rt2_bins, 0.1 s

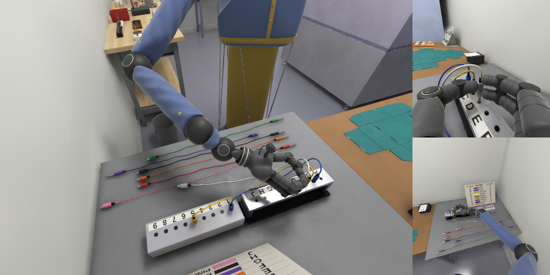R 812 172 130, 11 96 -25, 99 -10 2, 4, tips 0 -16 159, 15 9 159, -15 12 161. Base. Camera 1154 -40 652, -66 -17 -73, -19 98 -5

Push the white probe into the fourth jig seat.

0 128 128 128 128 128 128 255 128 129 128 128 128 128 128 127 128 128 128 128
